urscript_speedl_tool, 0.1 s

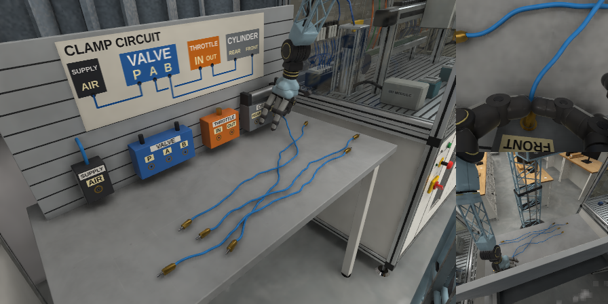R 200 484 1104, -13 98 12, -69 0 -72, 0, tips 0 -13 159, 30 94 176, 0 9 161, -30 95 176. Base. Camera 555, -3 51 86, 100 6 0

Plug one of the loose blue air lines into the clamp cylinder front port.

speedl(in_tool([0.042, 0.011, -0.004, 0.00, 0.00, 0.00]), a=5)
rq_move(255)
set_thumb([0.000, 0.000, 0.000])
set_index([0.000, 0.000, 0.000])
set_middle([0.000, 0.000, 0.000])
set_ring([0.000, 0.000, 0.000])
set_base([0.004, 0.000, 0.02])
